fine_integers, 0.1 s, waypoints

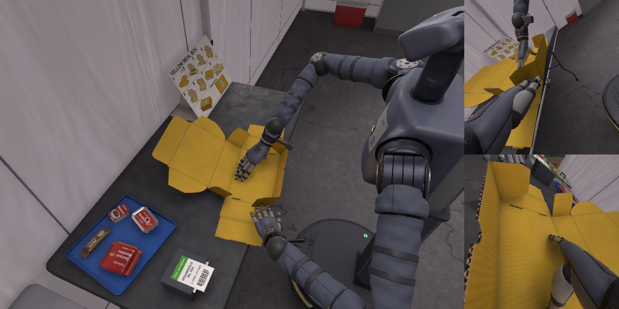R 497 -30 753, 0 -3 -100, 51 86 -2, 96, tips -21 -27 105, 26 141 101, 3 153 102, -12 144 99, -33 115 94. L 356 251 763, 9 -14 -99, -49 86 -17, 28, tips 55 -104 74, 27 -143 97, 5 -152 103, -18 -145 97, -40 -122 86. Base. Camera 260 770 1759, 28 -62 -73, -92 -38 -3
49701,-2954,75271,8232,30251,-393,9600,-2063,-2661,10531,2647,14072,10059,317,15347,10189,-1228,14440,9852,-3305,11480,9425,35585,25078,76339,-7931,29788,-2497,2846,5532,-10418,7395,2703,-14326,9696,527,-15201,10333,-1818,-14537,9705,-4008,-12234,8556,0,0,0

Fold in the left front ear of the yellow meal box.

49229,-3174,74000,8356,30498,-802,9600,-1260,-2605,10980,2672,14016,10120,398,14350,11191,-1195,14426,9920,-3298,11485,9420,38374,24228,76695,-5495,30504,-2683,2990,5551,-10472,7422,2757,-14297,9654,421,-15420,10111,-1743,-14524,9713,-4006,-12245,8544,1,4,-7
